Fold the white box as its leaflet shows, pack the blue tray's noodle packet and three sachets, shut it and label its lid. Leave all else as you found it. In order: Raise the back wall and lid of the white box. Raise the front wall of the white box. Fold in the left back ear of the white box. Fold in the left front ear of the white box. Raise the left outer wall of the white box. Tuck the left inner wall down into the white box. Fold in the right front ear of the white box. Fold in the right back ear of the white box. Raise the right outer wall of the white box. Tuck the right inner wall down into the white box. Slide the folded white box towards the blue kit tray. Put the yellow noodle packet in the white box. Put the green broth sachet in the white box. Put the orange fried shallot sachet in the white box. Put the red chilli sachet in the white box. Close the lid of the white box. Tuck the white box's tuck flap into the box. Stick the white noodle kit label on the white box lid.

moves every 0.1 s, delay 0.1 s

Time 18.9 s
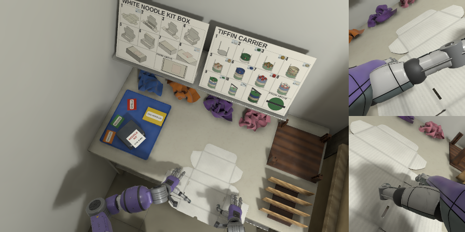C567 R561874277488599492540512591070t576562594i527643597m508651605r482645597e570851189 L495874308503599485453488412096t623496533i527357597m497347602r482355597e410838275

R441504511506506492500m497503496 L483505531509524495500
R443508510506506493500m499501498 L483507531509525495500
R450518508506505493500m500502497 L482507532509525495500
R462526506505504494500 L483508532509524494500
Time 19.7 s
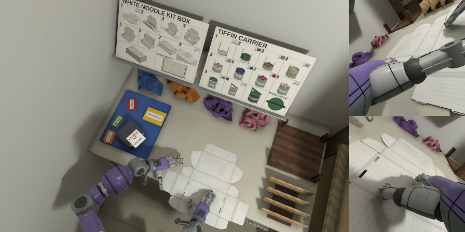C567 R529886283504600505551494586072t576562594i527643597m505656600r482645597e547861194 L482881336515599501407515466096t623497533i527357597m504347602r482355598e398824278

R501509500t502497500 L507517519496514492500
R501508499t506490500m500501499 L504508508498507496500
Rt508488499m500502497
Rm500503495r501499501
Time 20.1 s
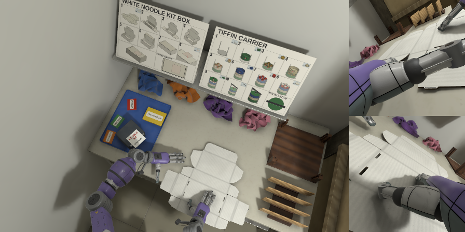C567 R529887283503600508551492586073t577563591i527643597m505657598r482646597e548861192 L485886342524597494404523481096t623497533i527357597m504347602r482355598e412831282

R500505499t506487500m499504493r501498502
Rt504489500m499504493r501497503
R500505499498500499500t502494500r500496504
R500507500503500497500
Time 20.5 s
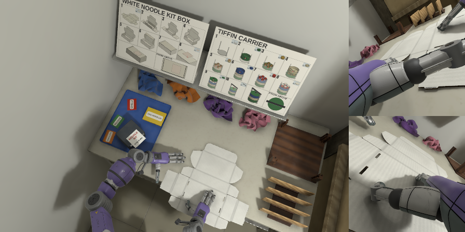C567 R529888283503600508551492586085t585551588i527644596m504659595r483645597e548861192 L484886342524597494404522481096t623497533i527357597m504347602r482355598e411831282

R500509500508500496500 L501501500
R501509501510500495500 L502504501500501500500
R501509501511500495500t498501502m501497504r500501500 L503508503500502500500
R501509501511500495500t496504503r500500501 L504509503500503500500
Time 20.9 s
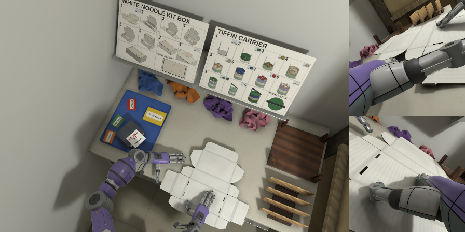C567 R529890284508598520550479584086t585550588i527644597m504660594r482644597e548861187 L485887342524597494404522481096t623497533i527357597m504347602r482355598e412831282

R501509501510500495500t494506503 L507508502
R501507501506500497500t493507503m500502497 L521505501500501500500
Rt493505503m501505493 L534502500
Rt494504503r500501498 L541500500
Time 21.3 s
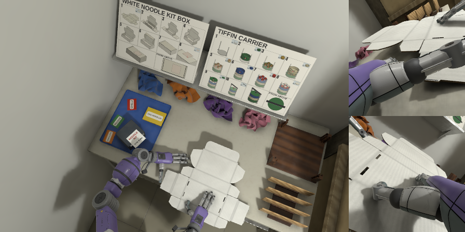C567 R529892285514593535548463579079t582556590i527643597m504657598r482645597e547862182 L491890343524597493404523484096t623497533i527357597m504347602r482355598e418833284

R502503500 L541500500
Rt495502503m500496506r500499500 L541500499
R502502500497500500500t494504502r501497503 L537500499
R502500500494500501500t493505502i500499502r501496505 L522498501501502499500
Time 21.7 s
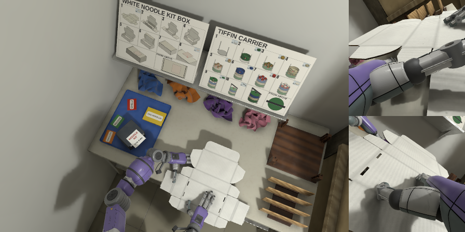C567 R529892285514593535548463579077t579559591i527644596m505659595r482646596e547862182 L509890342524597493404522484096t623497533i527357597m504347602r482355598e431834287

R501499499490500504500t493505502r501496506 L506496502502504498500
R500499498489500506500t493505501i501498502m499499501 L500494502501504498500
R499500499490499508500t493505500m499500500r501496505e505497509 L500494502501503498500i499500500
R498502499493499511500i500501498m499499502r499503496 L501494502501504498500
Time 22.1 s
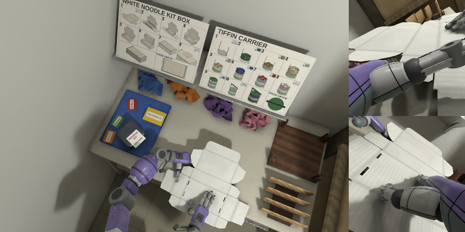C567 R529890284510596527549472582072t572564592i527644597m505658597r482645597e547862184 L513889343525597493404524489096t623497533i527357597m504347602r482355598e437833288

R497504499495498513500i500500499m500501499r500504494 L500494503501504498500i499499499
R501501501500500497500i500499500r500504493 L500502500500498501500i500499499
Ri500497504m501496505r501503495 Li501499498
Ri500496505m502495507r501497503 Li502499499
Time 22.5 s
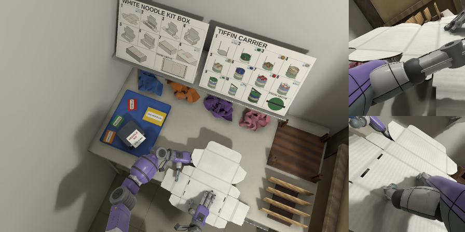C567 R529889284507596525550475583069t567568592i527644595m503660594r482650590e548861185 L513888343526596493404525490096t623497533i526356596m504347602r482355598e438832288

Ri500496506r500495507 Li503500499
Rm503499502r500494508 Li503500500
Ri499498503m503501498 Li502502501
R499503499498499504500i499499501m504503495r500499502 L500498500500501499500i500501502
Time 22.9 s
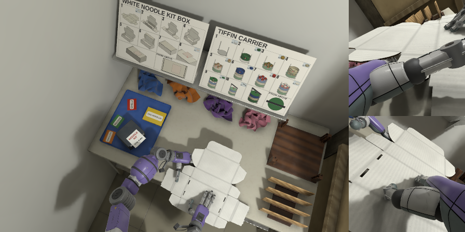C567 R529889284507596525550474583067t567568592i527642599m504657597r482646596e548861185 L513888343526596494404525490096t623497533i529356596m504347602r482355598e437833288

R498505499496498509500i499503496m503504493 L500496501500503498500i498501502
R497507499495497512500i500505494m502505493r500499502 L500494502501504498500i496500501
R496508498494497514500i500505494m501504493r500496505 L500493503501504498500i495499500
R496508498494497512500i502504494m499502496r501493508 L501494502500503498500i496498497
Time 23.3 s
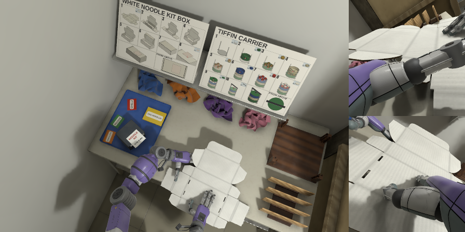C567 R528889284498597524550480584070t567568592i526645596m506661592r482649592e549861184 L513887344527596493404527494096t623497533i527358599m504347602r482355598e438832288

R498508500495498507500i503504494m497495508r501491511 L501497501500502499500i499496494
R499508500i502500499m495489516r502489515 Li503495494
Ri500496506m495489516 Li508496494
Ri499494508m495488515r503489514 Li511496494
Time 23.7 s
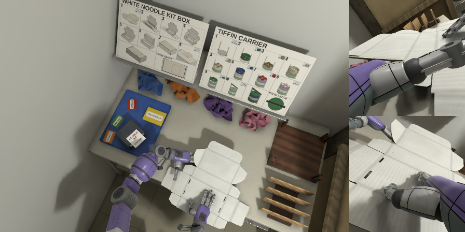C567 R527889284491597523551485585072t567568592i528649590m505661592r481652589e549861184 L513886344528596493404528497096t623497533i524356597m504347602r482355598e439831289

Rm495488515r504489514 Li512497494
Ri499498502m496488515r506489514 L499490497502502500500
Rm497487514r507488514 L495475491504507499500i504496494
Rm498487515r508489513 L492467485505510500500i496495494
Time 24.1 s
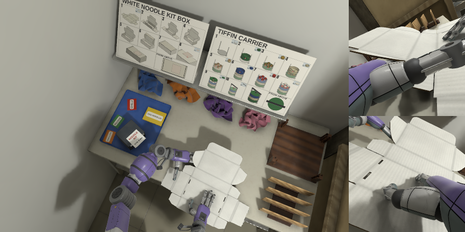C567 R527889284491597524551484585068t567568592i527644597m503658596r481649592e550861184 L512883343528596494404528499096t623497533i534357597m504347602r482355598e438831289

Rm498489513r508491510 L490468481505511501500i489495493
Rm498488512r506493508 L487475476503510502500i488495493
Rm497490510r504494507 L485481472501509502500i488496493
Rm496493507r501493507 L484491469500507502500i495496493e469497493
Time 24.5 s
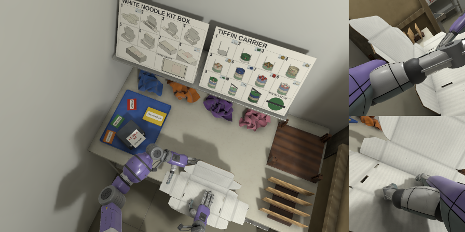C567 R527889284490597524551484585066t567568592i527644596m505654601r485647596e550861183 L507870334525597496405526515096t623497533i521353592m504347602r482355598e426829288

Rr498496504 L484499467i504496494e467499489
Rm495493507r495497503 L484508468i513497496e469502485
Rm495492508r494494506 L485514469i513498497e472503484
Rm496490510r494491509 L487519471i512502502
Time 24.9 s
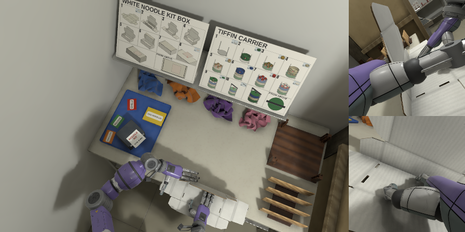C567 R527889284490597523550485585067t567568592i527644596m503655600r482648594e550861184 L500871319524597495405524519096t623497533i525348586m504347602r482355598e412829284

Rm498488512r495489511 L488524473i512506508
Rm501487513r497488512 L491520480500501500500i508511514
Rm503488512r499489511 Li502511514
Rm505490511r500490510 L503494509i493511513
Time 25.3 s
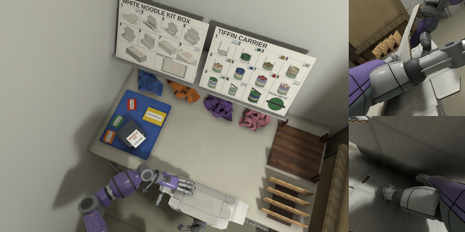C567 R527889284490597523549484586066t567568592i527644596m502654601r481646596e550861184 L496878309524597495405525519096t623497533i535352591m504347602r482355598e403831277

Rm506490510r501492509 L509482526i487511513
Rm506491510r501494508 L506477538i487512512
Rr500495507 L497480543i488507506
Rm503490510r498493508 L484486542502499500500i493499499
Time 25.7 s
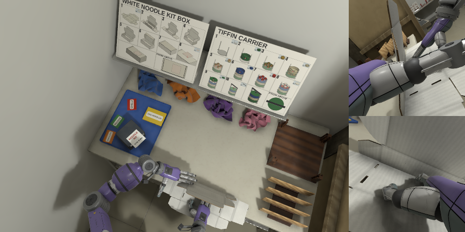C567 R527889284490597524550484585066t567568592i527644596m506654601r484647596e550861184 L498871321524597494405525520096t623497533i521364605m504347602r482355598e409829282

Rm501491509r496495506 L474490538504498500500i501489489
Rm499494506r493498501 L465492531506497501500i509488488
Rm497495505r491501497 L460492524508496502500i510494493
Rm496494506r490504494 L467495515507496501500i508499499e477488495
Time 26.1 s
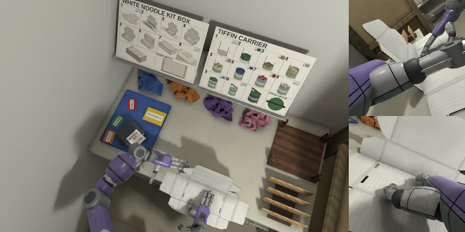C567 R527889284490597524550484585066t567568592i527644596m505655601r483647595e550861184 L485866336524597501404523518096t622497533i523355595m504347602r482355598e409825285

Rm497493507r491504493 L486498506i503502502
Rm499490510r493504493 L498500502
Rm500487514r499503494 Li499501501
Rm501488513r507501499
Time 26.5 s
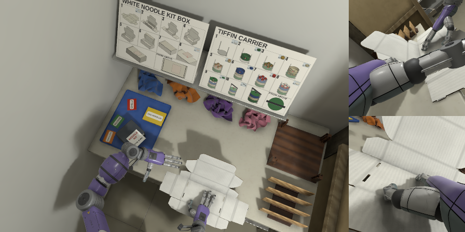C567 R526889284489597523550486585067t567568592i527644596m504657597r474651588e550861184 L478865339523597507404522517096t622497533i527356597m504347602r482355598e403822283

Rm501489512r508497505
Rr505497505
Rm500490512r502498503 L501502501
Rm499491511r502501499
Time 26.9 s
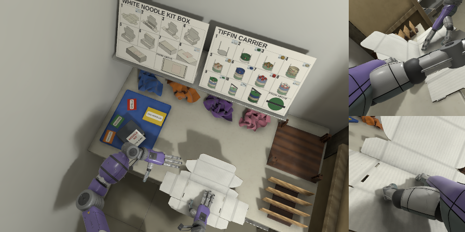C567 R527889284489597523550485585067t567568592i527644596m505656599r481649592e550861184 L478865339523597507404522516096t622497533i527356597m504347602r482355598e404822283

Rm497491511r502502497 L500501501
Rm496487513r502503496
Rm495489512
R500505500m495491510r499500500 L499501496499499500500
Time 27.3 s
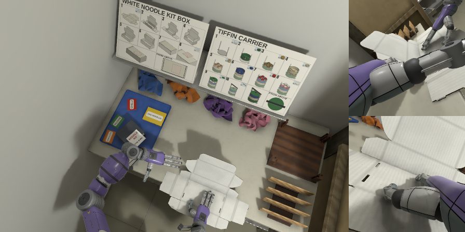C567 R526889284489597523550485585067t567568592i527644596m505656599r483651589e550861183 L478865339523597507404522516096t622497533i527356597m504347602r482355598e404822283

R500499499m496489511r499496506 L494503476498493498500
R500489497494498502500r499494507e508497509 L490504455496488496500
R497475492491491500500m498489511r500496505e516492516 L488503444495486495500
R496467490489483497500m501492508r500497503 L491503444495486494500
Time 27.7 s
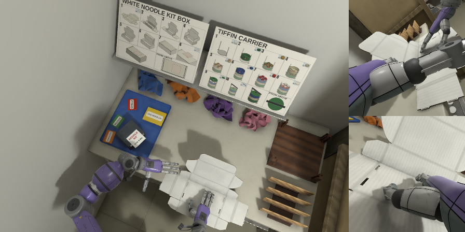C567 R526886283489598518548489587064t567568592i527644596m501649606r483647595e551860185 L476866326526596506403525503096t622497533i527356597m504347602r482355598e393820276

R502473498492476496500m503502499r500499502 L495506443496486493500
R507486506496474497500m503507493 L500507448498487493500
R507494508499481499500m502508492 L503505465499491495500
R505497505500490500500 L504504481500495497500
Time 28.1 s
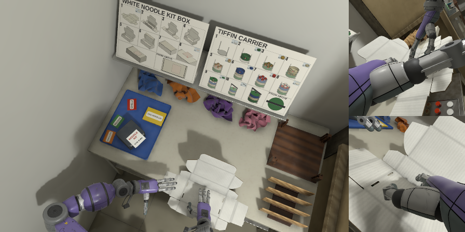C567 R527876282490599506516495599064t567568592i527644596m504650606r483645597e562855192 L475869303533594508408534483096t622497533i527356597m504347602r482355598e377803266

R503497503500493500500 L504504489500496498500
R502498503500493499500m500501499 L505503489501497498500
R503498503500494499500 L507502486501498497500
R503498502500494500500 L507502484500498497500e497513491
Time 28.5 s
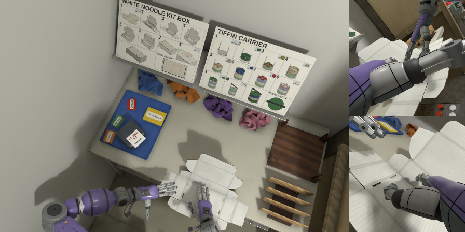C567 R528875283491599505504495600066t567568592i527644596m504653602r483645598e566852193 L477870297536593511410538478096t622497533i527356597m504347602r482355598e376799266

R502498502500493500500 L504503487500496498500e495516486
R502499503500493499500 L504502489501495498500e495520482
R503498504500492499500 L505503485502495498500
R505497506500485498500 L510507472502492495500
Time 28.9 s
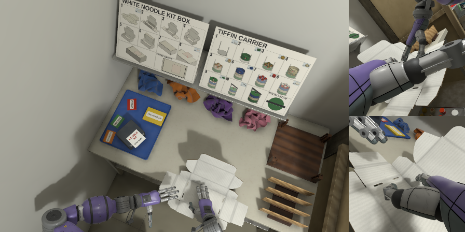C567 R529875285491600504493496600066t567568592i527644596m504654602r483645598e569850195 L479871292539591513413541474096t622497533i527356597m504347602r482355598e375806261

R507494509500477497500 L514510460503488492500e502563426
R509493510500473497500 L517511453504486491500e513562409
R510492510500473498500 L519511452504486491500e526550398
R510492511499472497500 L521511449504485491500e540534387
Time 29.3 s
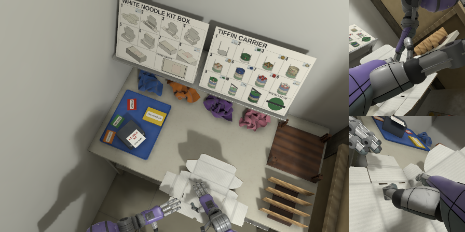C567 R533872288495600501460497591066t567568592i527644596m504654602r483645598e575843200 L486875274546585525424552461096t622497533i527356597m504347602r482355598e376830231

R510492511499471497500 L521511449504485491500e550513388
R510492511500470497500 L515509463503489494500e541500421
R510492511500471497500 L507503485502495497500e518497469
R506495510500479498500 L501501498500499499500
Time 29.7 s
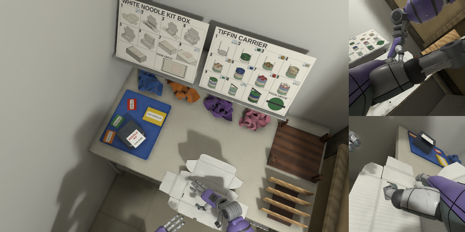C567 R537868293499600500424500566066t567568592i527644596m504654602r483645598e579834209 L494878257548579538438562451096t622497533i527356597m504347602r482355598e395838188

R501498505500491499500
hold
R500500499500500500500
hold
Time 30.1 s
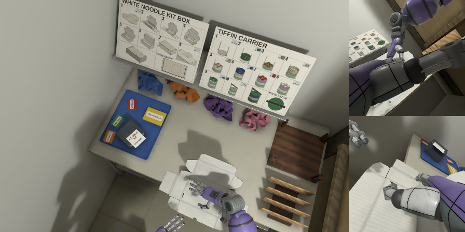C567 R538867295501600500416501555066t567568592i527644596m504654602r483645598e578831215 L493879257549579538439562451096t622497533i527356597m504347602r482355598e396838186

hold
Lt498506506i500501501
Lt487520530i498505505m500504503r500501501
Lt467530550i496510508m500510505r502503502
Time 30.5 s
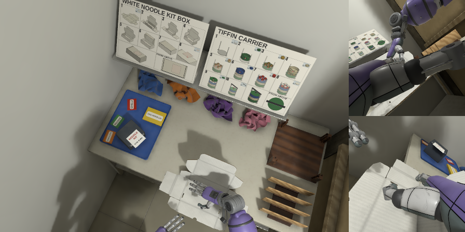C567 R538867295501600499416501555066t567568592i527644596m504654602r483645598e578831215 L493879257549579538439562451096t622498534i527356597m504347602r482355598e396838187

Lt443531557i495509507m500515505r504510505
Lt423522544i496508505m500514502r504511505
Lt427510525i498505503m500513501r503506502
Lr502504501
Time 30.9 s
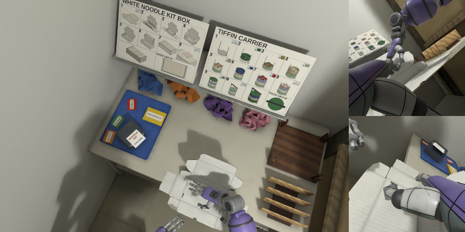C567 R538867295501600499416501555066t567568592i527644596m504654602r483645598e578831215 L493879257549578538439562451096t554537603i521368606m504364608r486366604e396838187

Lt474499501
hold
Rt502496503i499499501m500499500 Lr500501500
Rt504472519i498495505m500498502r500500499
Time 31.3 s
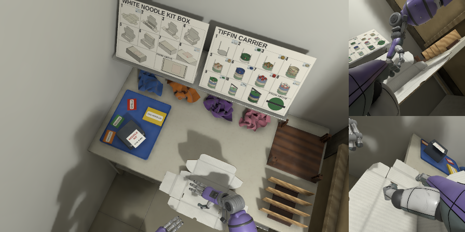C567 R538867295501600499416501555066t567568592i527644596m504654602r483645598e578831215 L493879257549579538439562451096t516536607i521370607m504370608r488369604e396838187

Rt488437529i496490508m500488506r502495503
Rt457411517i495489508m500483505r503493504
Rt449426501i496491506m500484503r504488506
Rt461452486
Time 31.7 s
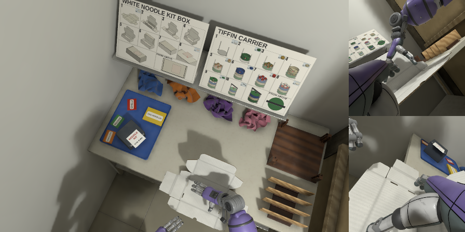C567 R538867295501600499416501555096t546495621i522633605m504638609r485639601e578831215 L493879257549579538439562451096t515536607i521370607m504370608r488369604e396838187

Rt481480489m500494500r502494502
Rt493493493
Rt497498496
Rt497499498
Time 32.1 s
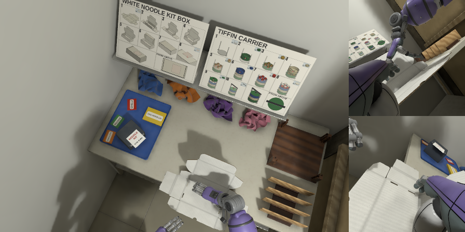C567 R538867295501600499416501555096t517464608i521630607m504630609r487631605e578831215 L493879257549579538439562451096t515536607i521370607m504370608r488369604e396838187

hold
Le497501504
hold
Le495500508
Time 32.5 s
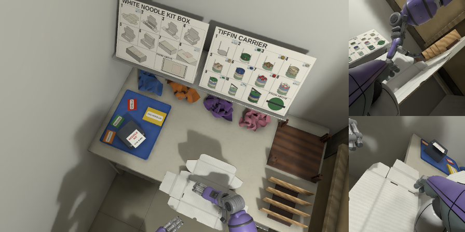C567 R538868295501600499416501555096t515463607i521630607m504630609r487631605e578831215 L493879257549579538438562451096t515536607i521370607m504370608r488369604e395838187

Le493500510
Le493500510
Le493501511
Le491500515
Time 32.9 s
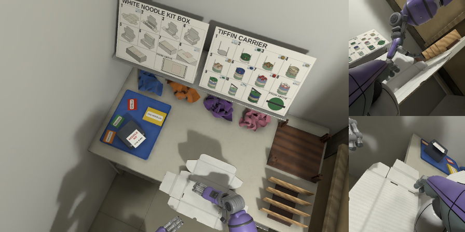C567 R538867295501600499416501555096t515463607i521630607m504630609r487631605e578831215 L493879257549579538438562451096t515536607i521370607m504370608r488369604e393838191

Le489500519
Le488500526
L500500500e485500534
Le485500543
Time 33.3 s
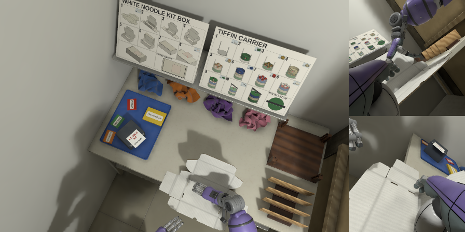C567 R538867295501600499416501555096t515463607i521630607m504630609r487631605e578831215 L494879257549579538438562451096t515536607i521370607m504370608r488369604e388838199

Rt500501500i500499501m500499501r500499501 L501500500i500501501r500500501e487500548
R500505503t500506505i500493505m500494505r500493506 L507506500501500499500t500494506i500507506m500506506r500506506e499506534
R499513509501500501500t500512510i500488510m500488510r500488510 L516515501502500497500t500488510i500512510m500512510r500512510e514516506
R498519509t500511509i500488510m500488510r500487510 L520522501503500496500t500488509i500513510m500512510r500513510e522521492
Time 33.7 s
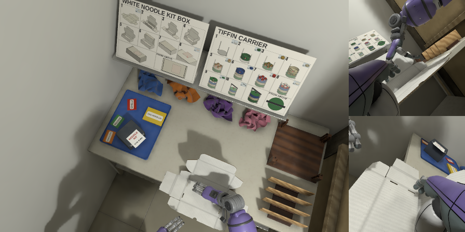C567 R538869296501600499416501555096t515466609i521626610m504627611r487627608e578831215 L496880258550577539439563452096t515534609i521374610m504373611r488372607e384839216

R499522504t500509507i500489509m500488509r500487509 L518526501504500496500t500491506i500513509m500513509r500513509e521519495
R500520501t500506503i500487508m499487508r500487508 L513529502503500496500t500494503i500513508m500513508r500512508e517515506
R500516500t500505502i500486507m499487506r500487506 L508531503502500496500i500506503m500506503r500505503
R500513500t500504502i500491504m500494503r500494503 L504522503502500497500t500497502i500506503m500505503r500506503
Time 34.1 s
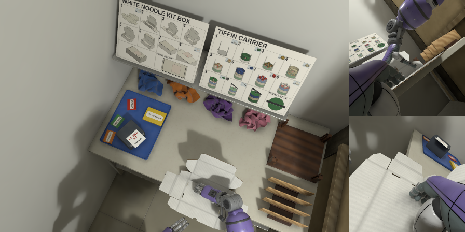C567 R538878298500600500416500555096t515478618i521611622m504611623r487611620e575834216 L503892259554572543444569455096t515522618i521389622m504389623r488388619e393848216

R500512500t500505503i500495502m500495501r500496501 L501509501t500496503i500502501m500502501
R501513498t500508505 L505502509t500494504i500501501m500501500
R501513498t500506503m499497501r500498500 L513499525t500494501i500506502m500505501
Rt500507503m500498502 L514491527498500502500t500498501i500501500m500501500
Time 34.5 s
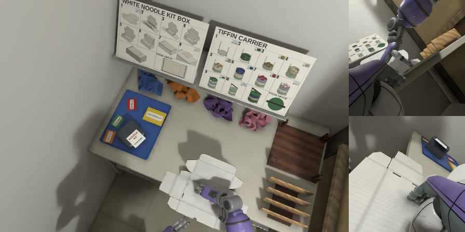C567 R537879298498600503416497555096t515483621i521604625m504607624r488605622e574835215 L505896262555570545445571456096t515517621i521392623m504392624r488392621e396850220

L507479515497500504500t500498501r499499500
L503472510496499505500r498494498e499499490
L503474509494500507500m499497500r497491498
L503480508493501509500m499496499r497490497
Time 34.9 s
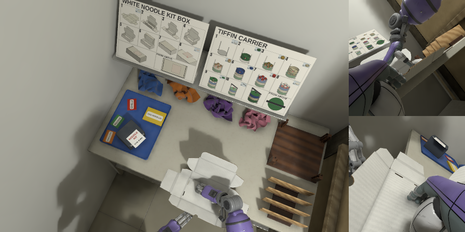C567 R538879299499600504417497556096t511485622i520605625m500609624r488604622e574835215 L508887267551575542442566452096t515514622i521393623m505395625r489398623e398852216

L502483507492501510500r497490497
L504479512489500514500m500499500r498491497
Ri500502500 L506474517486500518500m500501500r498492497
R499512496496499499500 L508477521484501520500r498492497
